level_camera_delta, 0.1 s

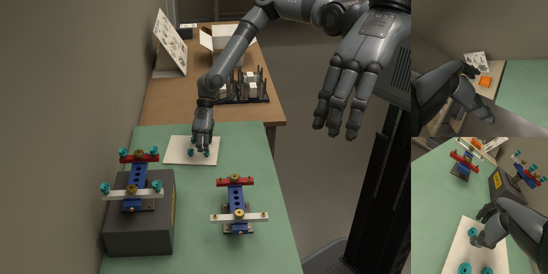R -30 811 1097, 1 100 -1, -31 0 -95, 43, tips 17 16 124, 26 76 125, 6 76 125, -13 40 67. L 192 287 471, 0 100 0, 65 0 76, 96, tips 17 13 122, 29 -106 123, 6 -107 125, -18 -107 121. Base. Camera 875, -2 58 82, 100 4 0

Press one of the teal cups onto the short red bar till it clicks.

R499512502500500500490t500506500i499495500m500495500r500500500 L500500500 B500500500
